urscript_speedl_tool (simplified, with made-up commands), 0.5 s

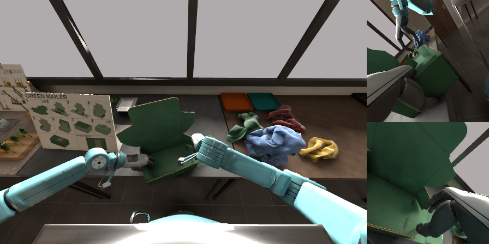R 55 497 261, 0 100 0, -6 0 100, 40, tips 15 19 125, 21 74 125, 4 75 125. L -173 584 221, 14 99 6, -92 15 -36, 21, tips 15 -29 125, 21 -65 125, 4 -65 125. Base. Head 0 49. Camera 1452, 0 75 66, 100 0 0

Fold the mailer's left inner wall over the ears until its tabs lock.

right: speedl(in_tool([-0.008, 0.089, 0.003, 0.01, 0.00, 0.58]), a=5)
right: rq_move(148)
right: set_thumb([0.000, 0.000, 0.000])
right: set_index([0.000, 0.000, 0.000])
right: set_middle([0.000, 0.000, 0.000])
left: speedl(in_tool([0.000, 0.000, 0.000, 0.00, 0.00, 0.00]), a=5)
left: rq_move(191)
left: set_thumb([0.000, 0.000, 0.000])
left: set_index([0.002, -0.001, 0.000])
left: set_middle([0.002, -0.002, -0.002])
set_base([0.000, 0.000, 0.000])
set_head([0.00, 0.00])
